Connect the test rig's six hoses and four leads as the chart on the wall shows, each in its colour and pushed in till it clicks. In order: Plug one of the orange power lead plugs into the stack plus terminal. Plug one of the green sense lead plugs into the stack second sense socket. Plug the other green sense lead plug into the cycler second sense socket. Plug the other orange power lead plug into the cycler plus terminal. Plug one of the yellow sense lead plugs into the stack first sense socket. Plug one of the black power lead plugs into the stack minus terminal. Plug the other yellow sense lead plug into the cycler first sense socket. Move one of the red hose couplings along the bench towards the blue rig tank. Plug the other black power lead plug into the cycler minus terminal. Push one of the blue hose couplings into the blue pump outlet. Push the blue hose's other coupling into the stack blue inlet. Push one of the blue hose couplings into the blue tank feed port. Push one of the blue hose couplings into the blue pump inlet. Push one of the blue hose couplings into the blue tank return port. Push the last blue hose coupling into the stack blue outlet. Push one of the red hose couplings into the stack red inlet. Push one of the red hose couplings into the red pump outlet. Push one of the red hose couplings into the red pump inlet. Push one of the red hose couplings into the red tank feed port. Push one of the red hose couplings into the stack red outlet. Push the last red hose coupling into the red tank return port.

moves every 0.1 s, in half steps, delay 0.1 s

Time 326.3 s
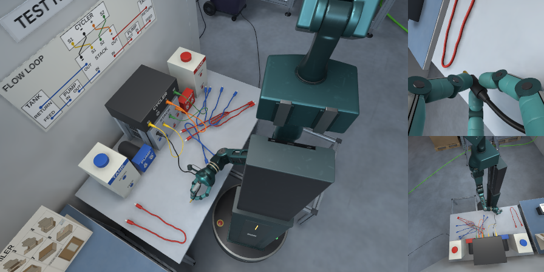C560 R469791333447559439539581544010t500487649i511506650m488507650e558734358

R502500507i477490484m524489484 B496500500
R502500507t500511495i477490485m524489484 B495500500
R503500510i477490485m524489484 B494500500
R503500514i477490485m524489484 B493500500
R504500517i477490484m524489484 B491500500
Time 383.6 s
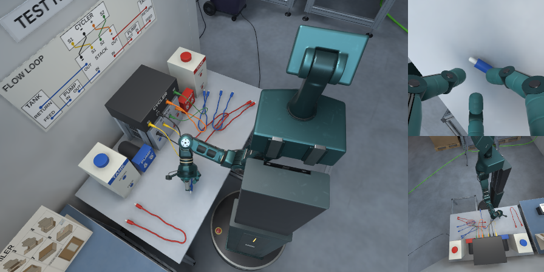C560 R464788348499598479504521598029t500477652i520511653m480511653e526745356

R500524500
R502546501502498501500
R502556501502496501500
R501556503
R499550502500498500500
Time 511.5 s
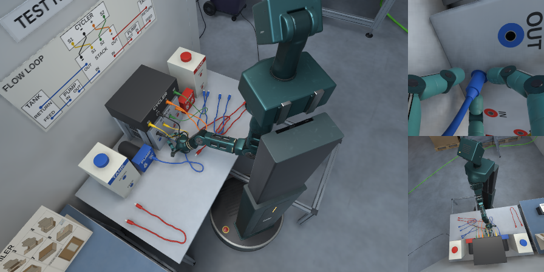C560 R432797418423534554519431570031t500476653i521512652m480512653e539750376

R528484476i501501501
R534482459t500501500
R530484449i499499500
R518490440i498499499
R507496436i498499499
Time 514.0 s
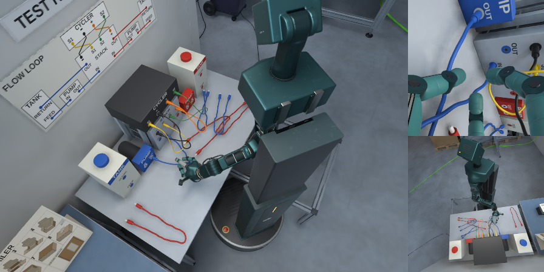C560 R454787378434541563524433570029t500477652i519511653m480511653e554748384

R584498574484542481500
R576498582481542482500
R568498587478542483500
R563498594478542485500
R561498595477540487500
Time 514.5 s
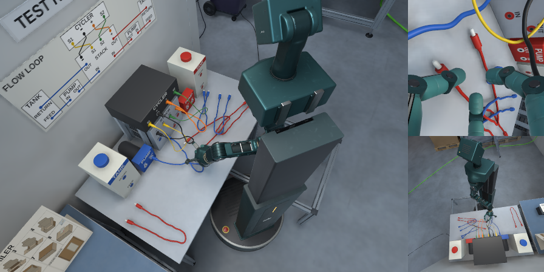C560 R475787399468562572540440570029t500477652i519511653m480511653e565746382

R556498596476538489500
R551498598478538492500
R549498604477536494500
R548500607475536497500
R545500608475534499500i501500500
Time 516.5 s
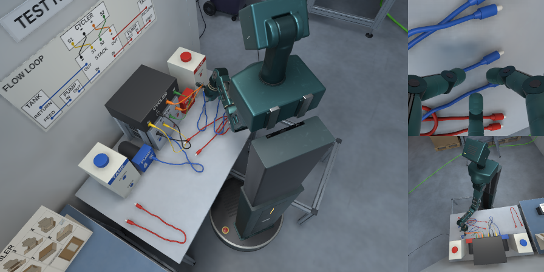C560 R498787482512593536583471548029t500477652i520512653m480511653e529743409

hold
R502502507486514510500
hold
R501508513
R511506510
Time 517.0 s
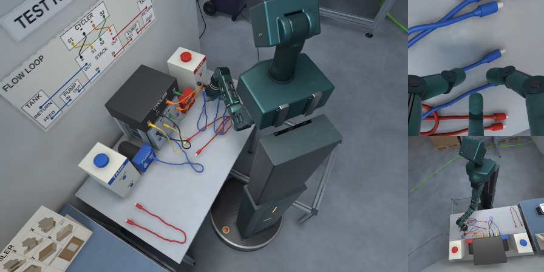C560 R498788481512593534583472548029t500477652i520512653m480511653e528742409

R515502506
R511502504
R506504507
R503506510
R505504508
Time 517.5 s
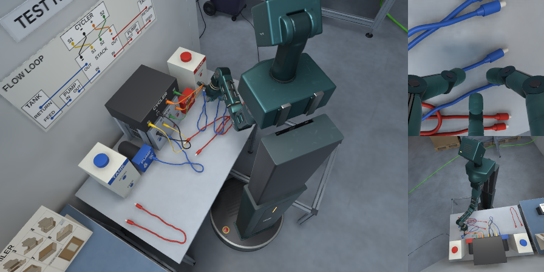C560 R498788480510594533584474547029t500477652i520512653m480511653e528743409

hold
R509502503
R507504488
R504504467
R500506453
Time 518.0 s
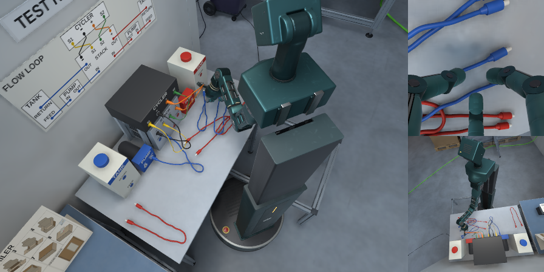C560 R498788478510594532585475547029t500477652i520512653m480511653e528743408

R497504444
R493504438
R490504434
R491504437
R491502439
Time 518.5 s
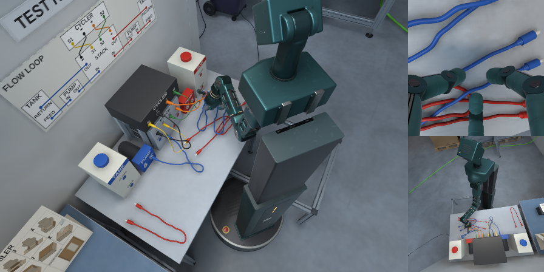C560 R497789463508595529587479545029t500477652i520512653m480511653e531747397

R491502439
R491504439
R491504439
R488502440
R488502440
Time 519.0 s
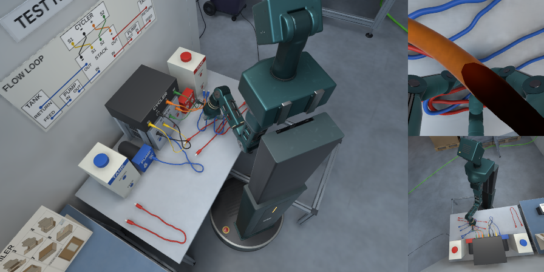C560 R495789447508595529587479545029t500477652i520512653m480511653e535749384

R488502440
R486502441
R485502443
R483500442
R481498442
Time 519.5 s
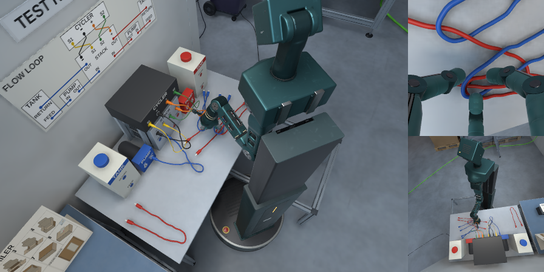C560 R491790431508595529587479545029t500477652i520512653m480511653e541750374

R479498441
R479498443
R480498444
R480498446
R481498448
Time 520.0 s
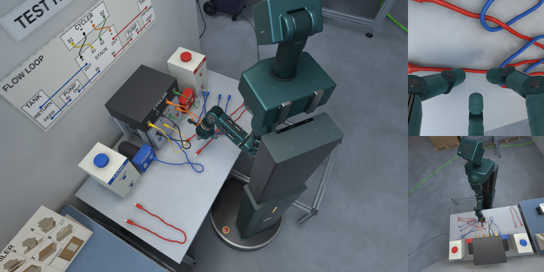C560 R486789416508595529587479545029t500477652i520512653m480511653e547749370

R483498455
R491498473
hold
R500500500
hold
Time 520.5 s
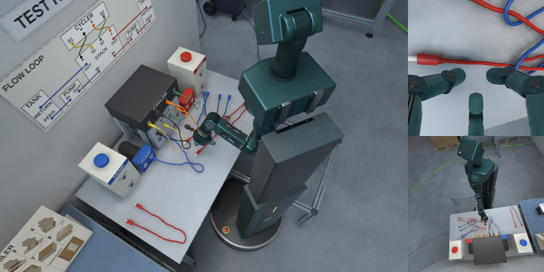C560 R483789408508595529587479545029t500477652i520512653m480511653e550749370

hold
R501508509500508500500
R501520520500516500500
R502526524500518500500
R502526524500518500500
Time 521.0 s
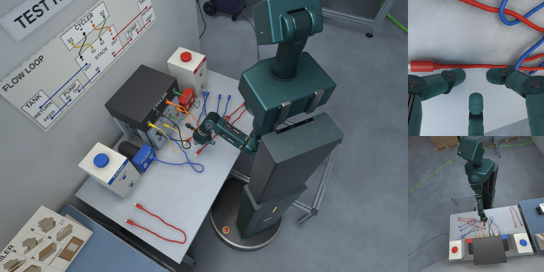C560 R484792411511596528590479539029t500477652i520512653m480511653e549749370

R502524524500518500500
R501522522502518501500
R501514513502512501500
R500506504
hold
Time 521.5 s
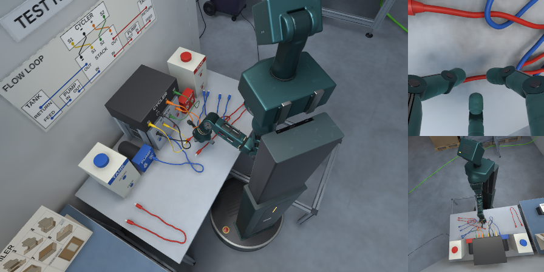C560 R484797416514595527594479526029t500477652i520512653m480511653e548749370

hold
R501480496
R502460494498500499500
R504450495
R504448495
R504446495
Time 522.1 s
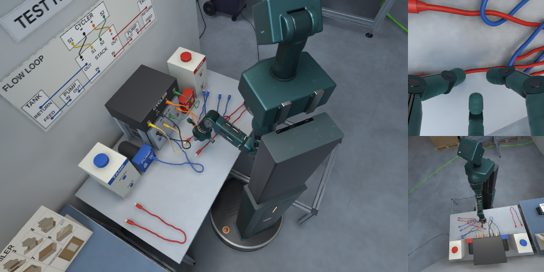C560 R485790415514596526594479527029t500477652i520512653m480511653e547749371

R507450498
R514462514
R521478529
R524500534
R523520530
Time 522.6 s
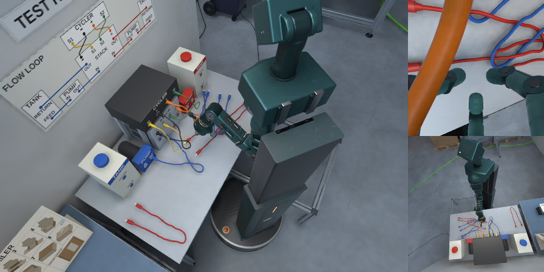C560 R488779417514596526594479527029t500477652i520512653m480511653e544750372

R515534518
R506540507501500498500
R502544501
R501546498
R501542498
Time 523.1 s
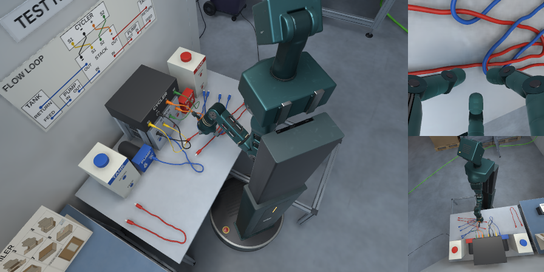C560 R491788421515596526594479526029t500477652i520512653m480511653e546749370

R501536498
R500522500
hold
hold
hold
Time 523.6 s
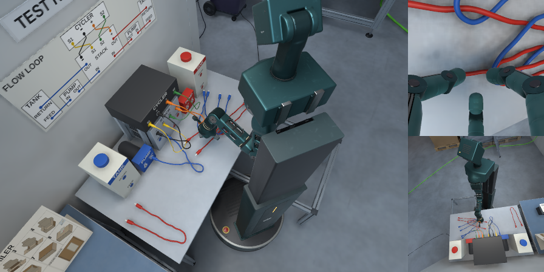C560 R491795421514595526594478527029t500477652i520512653m480511653e548749368

R499484502
R498466506
R497454509
R497450509
R495450509
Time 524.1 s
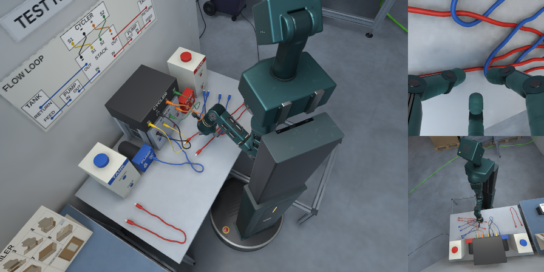C560 R491788422514595526594479526029t500477652i520512653m480511653e546749369

R495450509
R498454512
R503456516500502500500
R507462522
R509468527
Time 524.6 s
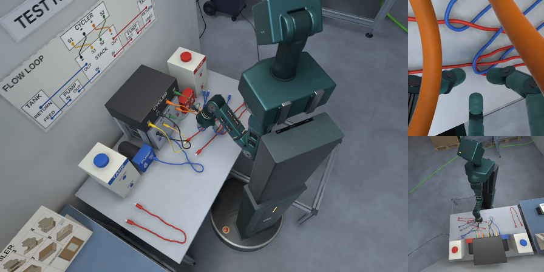C560 R490775425514596526594479526029t500477652i520512653m480511653e540750375

R510474529
R512480526
R507488515
hold
hold
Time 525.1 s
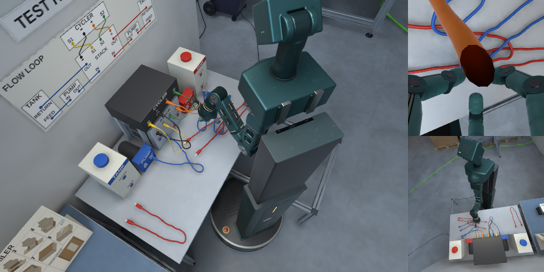C560 R493770431514596526594479526029t500477652i520512653m480511653e536750380

hold
R504518495497500497500
R510536489494500493500
R514546484492500493500
R515548482494498493500
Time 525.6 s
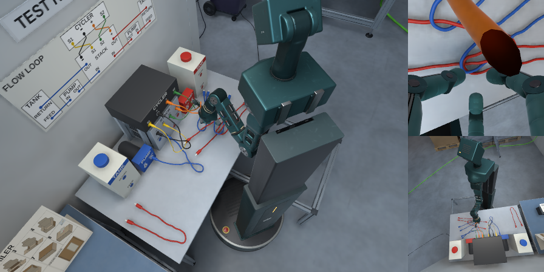C560 R494775430517596523594477526029t500477652i520512653m480511653e537750378

R515548482493498491500
R516546480493500491500
R517540478491500490500
R520534475488500487500
R523528472487500484500
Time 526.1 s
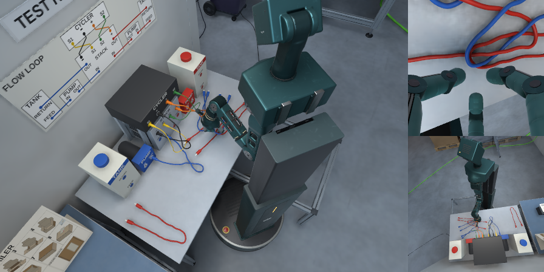C560 R499787424525596516591472529029t500477652i520512653m480511653e541750373

R526522471487500484500
R526516469485500484500
R526510471484500486500
R525508473487500489500
R524508477492500493500
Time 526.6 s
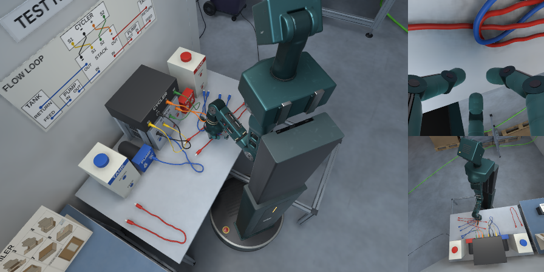C560 R506791416537593504587463533029t500477652i520512653m480511653e542750373

R523506479496500494500
R522502481497500497500
R522502481
R521502484
R512500492
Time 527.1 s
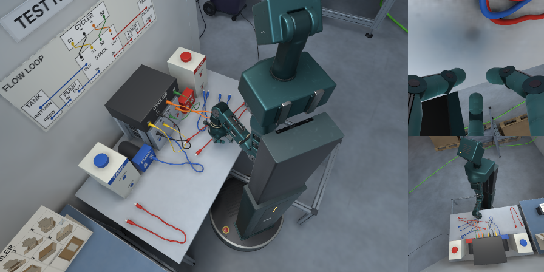C560 R512793411540592501586462535029t500477652i520512653m480511653e545749368

hold
R500500500
hold
hold
B499500500
